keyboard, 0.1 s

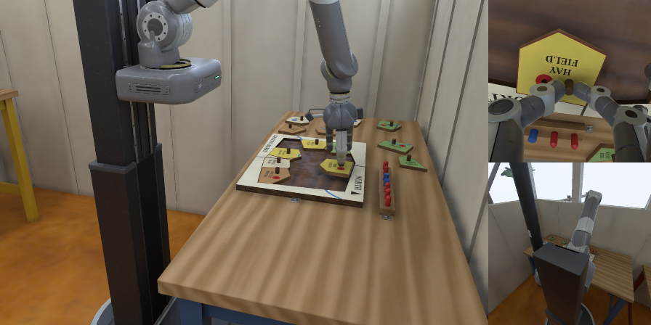R 302 459 1129, 12 99 0, 16 -2 99, 7, tips 0 -17 175, 30 95 176, 0 13 178, -30 95 176. Base. Camera 517, 0 39 92, 100 -1 0

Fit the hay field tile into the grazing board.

> f2 x7
